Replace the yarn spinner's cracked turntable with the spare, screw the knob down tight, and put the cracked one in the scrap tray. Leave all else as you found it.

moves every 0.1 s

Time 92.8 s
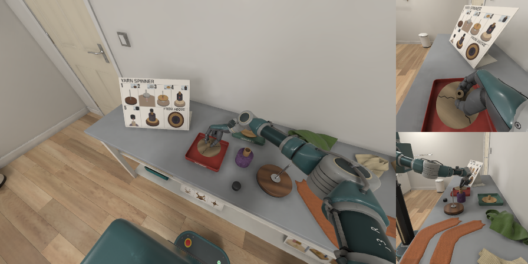C548 R517644353460585465434500575014t515529624i523559625m506558625r490543556l478542551e586586280

R499525500e490516500
R499517500e493510500
R499513499e494507501
R499508499
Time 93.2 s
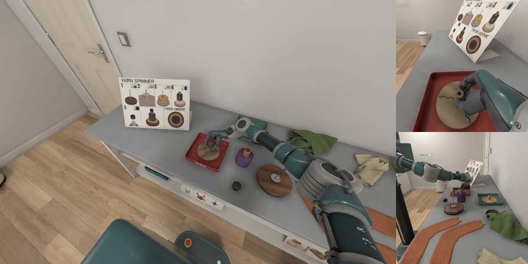C548 R517652353460585465434500575014t515529624i523559625m506558625r490543556l478542551e583590280

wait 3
R499500499500500500500
hold
hold
Rt501507498i500496499m500497499
R499501499t500499500i500499500m500499500
R499501500500499500500i500501500m500501500
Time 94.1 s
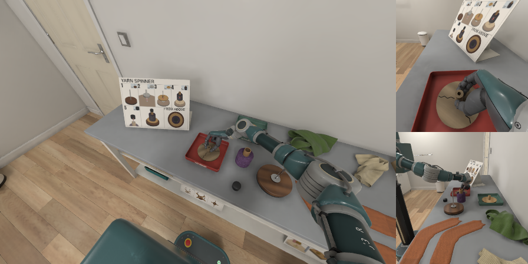C548 R517653353460585465434500575015t515528624i524559625m506558625r490543556l478542551e583591280

Rt500499500i499502500m500502500
R498500499500499500500t500498500i500502500m500503500
Rt500497500i500503500m500504500
R499499499500499500500t500492500i500510500m500511500r500500503l501498502
